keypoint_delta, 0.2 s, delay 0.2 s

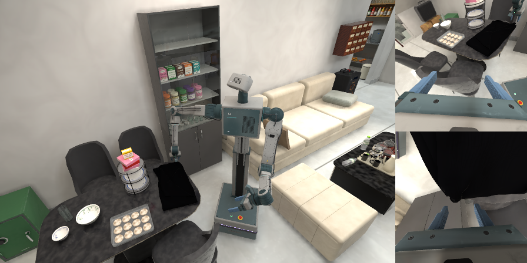R -335 1352 1568, -15 91 39, -96 -4 -28, 59. L 140 1063 775, -79 56 23, 45 29 85, 110. Camera 2162, -4 55 83, 100 8 0

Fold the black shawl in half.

R500500500525500507475498493 L500500500500500500500500500
